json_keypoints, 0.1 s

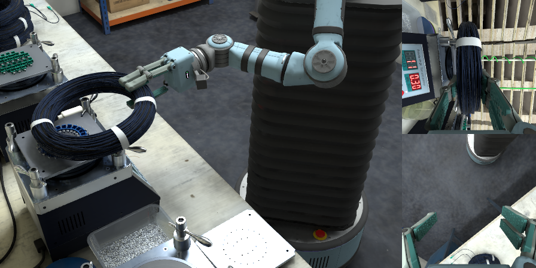R 553 -212 286, 0 0 -100, 0 100 0, 120. L 407 541 270, 66 74 -8, 7 4 100, 39. Camera 86 1354 852, 17 -76 -63, -98 -20 -1
{"right": {"points": [553.5, -211.8, 405.5, 553.3, -281.9, 285.6, 553.4, -141.9, 285.5]}, "left": {"points": [327.0, 451.9, 279.5, 408.7, 542.5, 299.0, 404.3, 540.0, 240.4]}}

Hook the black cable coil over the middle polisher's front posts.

{"right": {"points": [553.1, -211.8, 405.8, 553.0, -281.8, 285.9, 552.9, -141.8, 285.8]}, "left": {"points": [326.6, 452.7, 280.4, 410.0, 544.4, 314.2, 401.6, 539.6, 222.7]}}
